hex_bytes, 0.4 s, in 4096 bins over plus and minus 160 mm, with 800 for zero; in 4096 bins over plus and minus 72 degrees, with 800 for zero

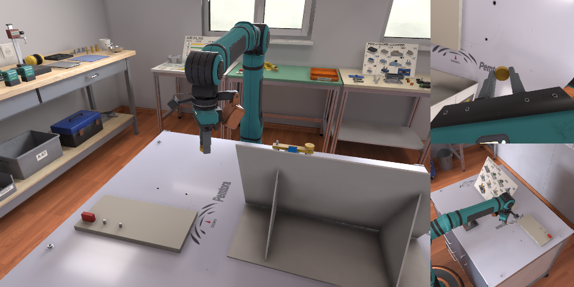R -29 390 720, -1 100 0, -27 0 96, 29. Base. Camera 520, 0 47 88, 100 0 0

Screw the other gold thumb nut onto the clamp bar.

24A8308077FD7FF4DCD40800800800
